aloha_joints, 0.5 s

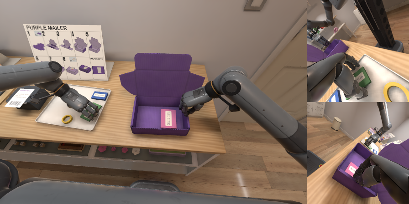R joints 19 54 -24 128 84 -79 -37, 430 -122 918, 0 0 -100, -2 100 0, 0, tips 15 48 121, 24 53 125, 6 52 125, -13 52 121. L joints 59 91 -83 101 136 -64 -110, 433 364 850, 7 -3 -100, 35 94 0, 69, tips 17 -4 123, 27 -90 125, 6 -90 124, -16 -90 121. Torso joints 658. Base. Camera 123 6 1404, 59 5 -81, 8 -100 0
[1.027, 1.591, -1.449, 1.755, 2.377, -1.120, -1.922, 0.72, 0.017, -0.004, 0.123, 0.027, -0.090, 0.125, 0.006, -0.090, 0.124, -0.016, -0.090, 0.121, 0.332, 0.940, -0.426, 2.237, 1.472, -1.371, -0.651, 0.00, 0.015, 0.048, 0.121, 0.024, 0.053, 0.125, 0.006, 0.052, 0.125, -0.013, 0.052, 0.121, 0.658, 0.000, 0.000, 0.000]

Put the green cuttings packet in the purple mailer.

[1.010, 1.561, -1.452, 1.728, 2.368, -1.107, -1.931, 0.72, 0.017, -0.004, 0.123, 0.028, -0.090, 0.125, 0.006, -0.090, 0.124, -0.016, -0.090, 0.121, 0.321, 0.929, -0.453, 2.209, 1.449, -1.352, -0.681, 0.00, 0.019, 0.067, 0.113, 0.023, 0.038, 0.119, 0.006, 0.045, 0.121, -0.013, 0.052, 0.121, 0.658, 0.000, 0.000, 0.000]
